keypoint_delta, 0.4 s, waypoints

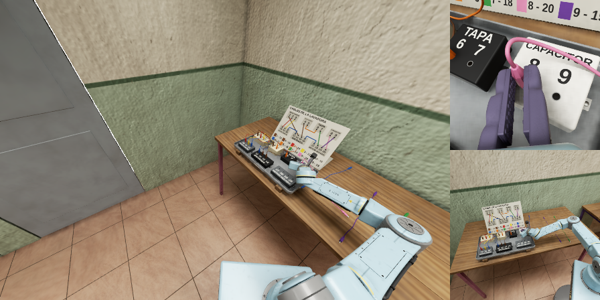R 462 639 625, 38 38 84, 91 0 -42, 9. Base. Camera 739, 0 64 76, 100 0 0

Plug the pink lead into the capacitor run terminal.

R501508501508502494492502502 B500500500
